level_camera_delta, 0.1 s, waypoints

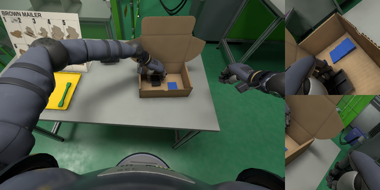R 359 451 355, -4 97 24, -17 -25 95, 0, tips 14 45 123, 20 52 125, 4 50 125, -13 51 121, -28 53 109. L 74 561 451, 0 100 0, -100 0 -6, 47, tips 15 -16 124, 20 -78 125, 4 -78 125, -12 -77 121, -28 -74 109. Camera 1387, 0 85 53, 100 0 0

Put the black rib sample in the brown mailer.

R500500500500501500500t503514494i499491496m500497499r500500500l500500500 L500499500499500500486t501480496i500511498m500507499r500503500l500500500
